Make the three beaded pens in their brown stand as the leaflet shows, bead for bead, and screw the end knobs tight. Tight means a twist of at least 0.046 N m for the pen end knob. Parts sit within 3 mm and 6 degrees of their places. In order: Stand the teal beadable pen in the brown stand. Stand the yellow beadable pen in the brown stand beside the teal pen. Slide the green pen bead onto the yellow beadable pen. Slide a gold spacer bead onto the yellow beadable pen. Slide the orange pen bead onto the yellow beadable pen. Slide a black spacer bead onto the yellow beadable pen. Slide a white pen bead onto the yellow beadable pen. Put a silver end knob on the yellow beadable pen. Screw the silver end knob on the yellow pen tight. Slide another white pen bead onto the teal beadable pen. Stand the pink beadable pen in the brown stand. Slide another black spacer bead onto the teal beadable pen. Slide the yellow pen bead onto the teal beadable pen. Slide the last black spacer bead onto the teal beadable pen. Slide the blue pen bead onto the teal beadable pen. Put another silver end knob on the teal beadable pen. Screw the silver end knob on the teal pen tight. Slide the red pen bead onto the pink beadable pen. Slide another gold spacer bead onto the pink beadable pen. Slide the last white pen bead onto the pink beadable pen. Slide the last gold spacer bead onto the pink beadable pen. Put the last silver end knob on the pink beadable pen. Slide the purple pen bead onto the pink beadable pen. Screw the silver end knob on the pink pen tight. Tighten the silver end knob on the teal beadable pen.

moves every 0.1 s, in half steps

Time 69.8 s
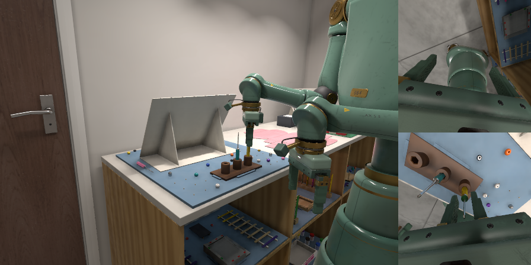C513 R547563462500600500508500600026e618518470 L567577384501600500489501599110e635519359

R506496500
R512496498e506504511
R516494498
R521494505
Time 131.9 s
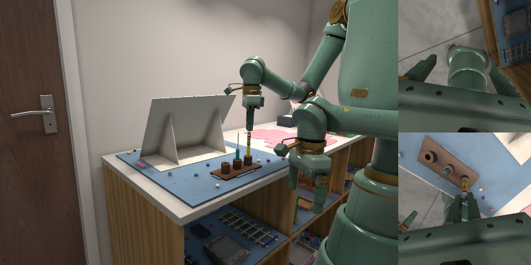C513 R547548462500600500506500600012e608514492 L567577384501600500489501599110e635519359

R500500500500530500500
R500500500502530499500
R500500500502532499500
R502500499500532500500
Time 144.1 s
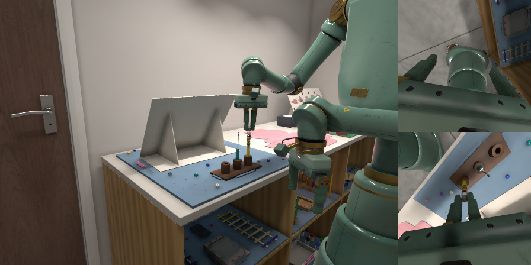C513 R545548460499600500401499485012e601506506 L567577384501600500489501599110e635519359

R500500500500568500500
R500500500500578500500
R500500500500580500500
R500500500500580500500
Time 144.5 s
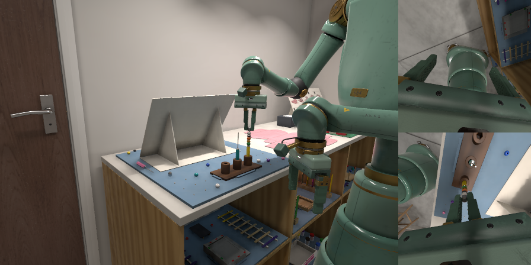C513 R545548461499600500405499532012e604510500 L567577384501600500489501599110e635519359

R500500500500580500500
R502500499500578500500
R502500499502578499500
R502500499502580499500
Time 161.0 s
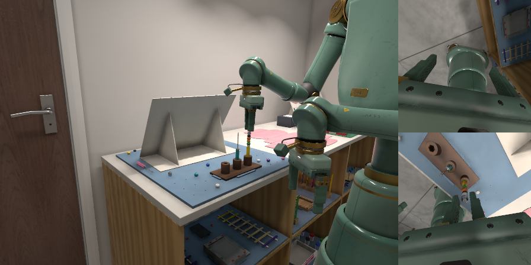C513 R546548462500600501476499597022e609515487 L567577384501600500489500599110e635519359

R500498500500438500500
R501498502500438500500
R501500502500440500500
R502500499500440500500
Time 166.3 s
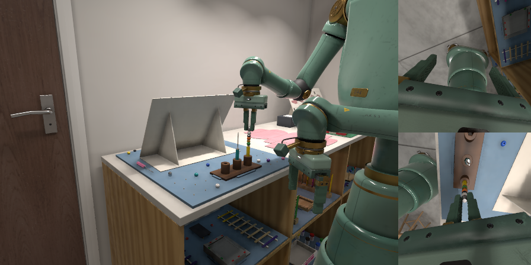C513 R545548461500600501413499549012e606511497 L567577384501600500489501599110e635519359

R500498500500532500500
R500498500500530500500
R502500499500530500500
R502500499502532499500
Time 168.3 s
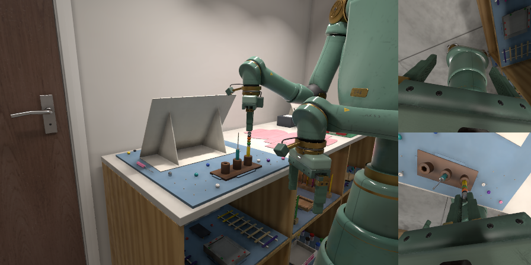C513 R548548462501600500530499595012e612516478 L567577384501600500489501599110e635519359

R502500499502562499500
R502500499502534499500
R500500500500512500500
hold
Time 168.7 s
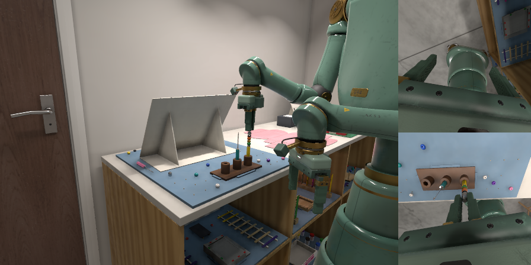C513 R548548461502600500563499578012e613517473 L567577383501600500489500599110e635519359

hold
R500500500500500500509
hold
hold
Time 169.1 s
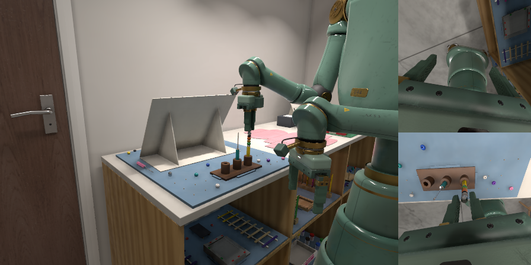C513 R548549461502600500563499578021e613517472 L567577384501600500489501599110e635519359

hold
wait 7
R500498500500492500500
R502498499500470500500
R502500499500448500500
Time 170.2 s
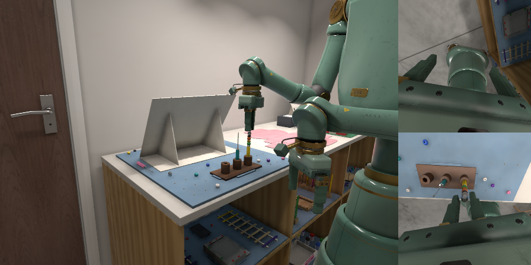C513 R548548461502600500550499586021e613517474 L567577383501600500489500599110e635519359

R500500500500438500500
R501500502500438500500
R501498502500440500500
R500498500498438501500
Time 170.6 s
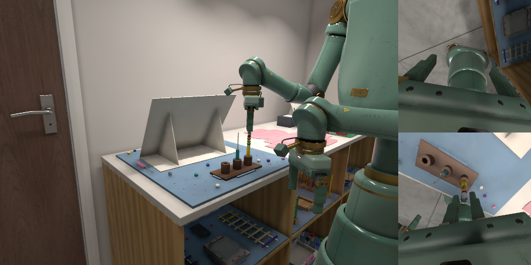C513 R547548462501600501506499600021e611516481 L567577384501600500489500599110e635519359

R500498500498438501500
R500500500500438500500
R500500500500446500500
R502500499500470500500
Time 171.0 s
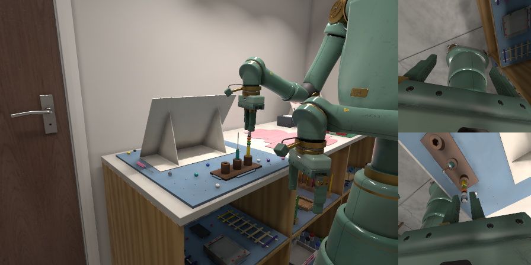C513 R547549462501600501468499595021e609515487 L567577384501600500489500599110e635519359

R502498499500490500500
hold
hold
R500500500
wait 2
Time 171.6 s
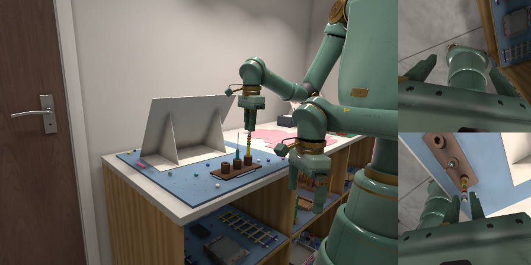C513 R547548462501600502464499593021e609515488 L567577384501600500489501599110e635519359

R500500500500500500497
R500500500500500500497
R500498500500500500497
hold
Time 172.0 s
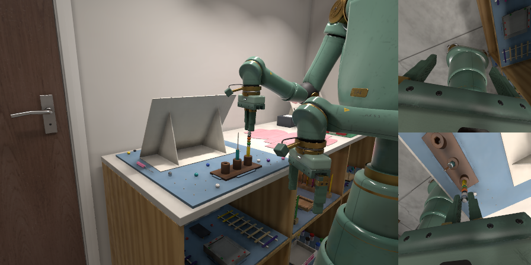C513 R547548462501600501464499593015e609515488 L567577384501600500489501599110e635519359

R500500500500500500497
hold
R500500500500500500497
hold
R500500500500500500497
R500500500500500500497
R500500500500500500497
R502500499500500500497
hold
R500500500
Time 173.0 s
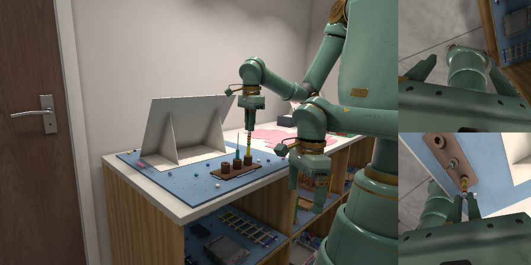C513 R546548462501600502464499593013e609515488 L567577384501600500489501599110e635519359

R500500500
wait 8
R500500500500508500500
R500500500500532500500
R500500500500552500500
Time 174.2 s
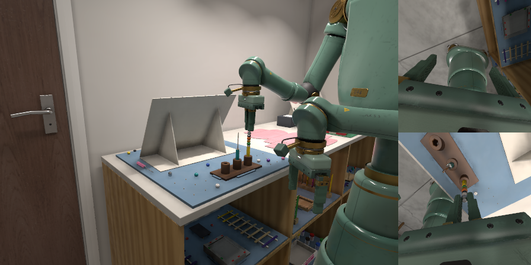C513 R547548462501600502469499595013e609515486 L567577384501600500489501599110e635519359

R502500499500560500500
R502500499500562500500
R500500500500562500500
R500500500500562500500
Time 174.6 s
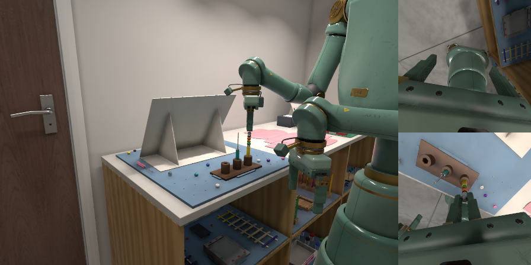C513 R547548462502600500518499598013e611516480 L567577384501600500489501599110e635519359

R500500500500564500500
R500500500501562502500
R502500499503554501500
R502500499502530499500
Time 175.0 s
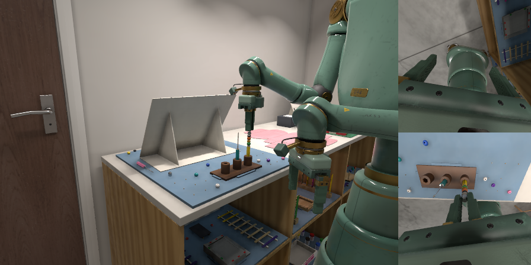C513 R548548461501600500560499580013e614517471 L567577383501600500489501599110e635519359

R500500500500508500500
hold
R500500500500500500500
R500500500500500500509
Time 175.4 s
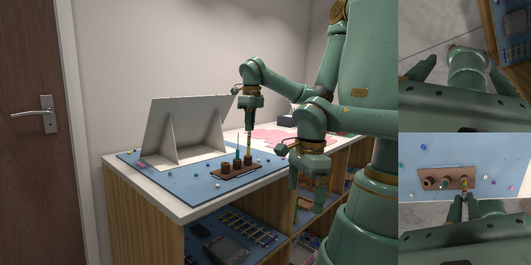C513 R548548461501600500563499578013e614517470 L567577384501600500489501599110e635519359

hold
hold
hold
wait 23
Re497500522
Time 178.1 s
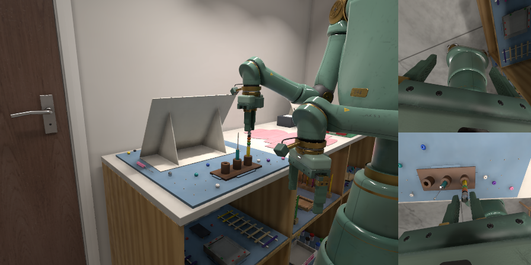C513 R548548461501600500563499578022e614517470 L567577384501600500489501599110e635519359

Re488500557
Re483496578
Re481490577
Re479484573
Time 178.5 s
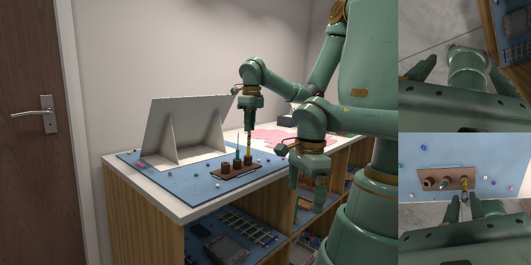C513 R548549461501600500563499578022e611516484 L567577384501600500489500599110e635519359

Re477482567
Re476480564
Re473474562
Re474470558
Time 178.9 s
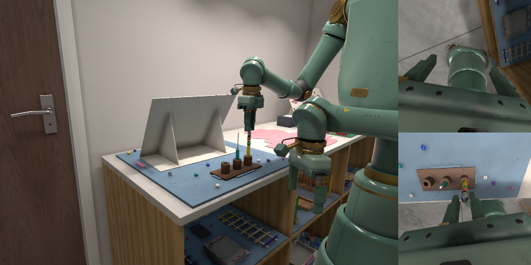C513 R548549461501600500563499578022e605511498 L567577384501600500489501599110e635519359

Re479474543
hold
hold
hold
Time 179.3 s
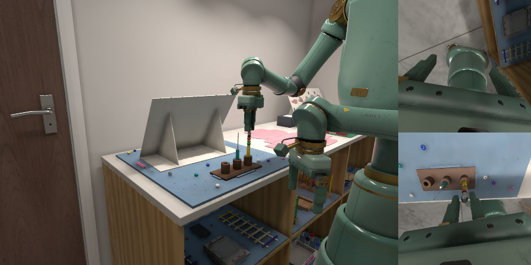C513 R548549461501600500563499578022e603508503 L567577384501600500489500599110e635519358

R500498500500488500500
R500500500500464500500
R500500500500446500500
R502498499500438500500
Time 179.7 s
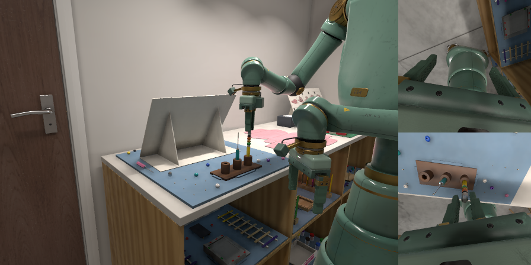C513 R548549461501600500543499590022e601506505 L567577384501600500489501599110e635519358

R502498499500438500500
R502500499498440501500
R500500500498438501500
R500500500500438500500
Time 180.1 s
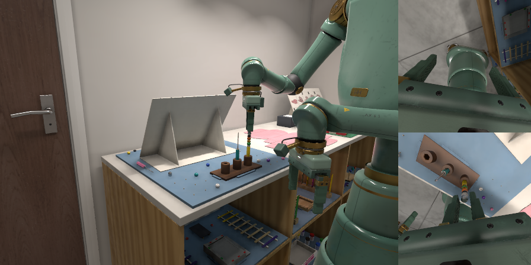C513 R547549462501600500497500600022e601506506 L567577384501600500489501599110e635519358

R502500499500438500500
R502498499500438500500
R500498500500438500500
R500498500500440500500
